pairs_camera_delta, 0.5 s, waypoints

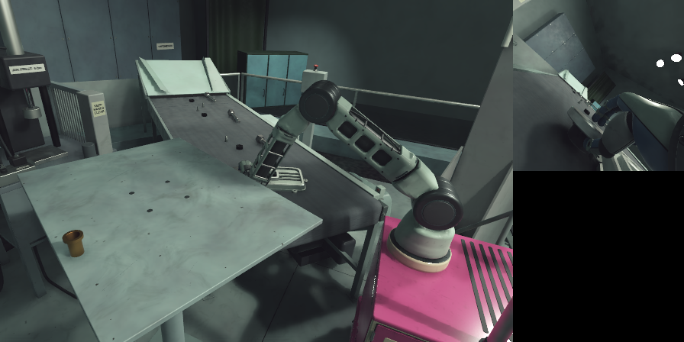R -66 7 1397, -18 31 93, -11 -95 30, 27, tips 13 20 104, 19 59 105, 5 60 104, -9 34 55, -18 33 50. Camera 1304, 6 -89 -45

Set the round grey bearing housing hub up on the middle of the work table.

position x=-2 y=-25 z=+0 rotation rx=+0.0 ry=+0.0 rz=+0.0 grip=-27 thumb thumb_x=+2 thumb_y=+31 thumb_z=-12 index index_x=-1 index_y=-17 index_z=-5 middle middle_x=-1 middle_y=-14 middle_z=-5 ring ring_x=+0 ring_y=+0 ring_z=-3 little little_x=+1 little_y=+0 little_z=-4
